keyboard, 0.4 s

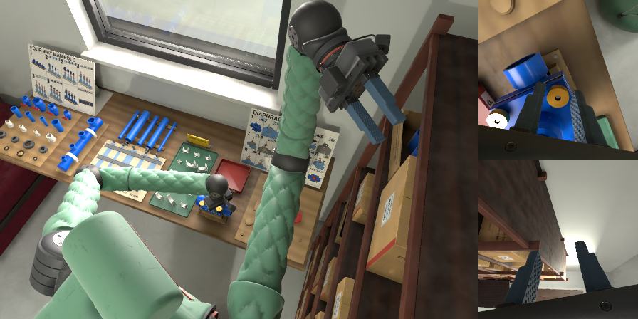R 215 391 314, 41 13 -90, 19 -98 -5, 40. L -77 1367 634, 0 100 0, -85 0 -52, 31. Base. Camera 1482, 1 84 55, 100 -1 0

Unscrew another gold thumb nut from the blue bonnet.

L> d1 f1 e50
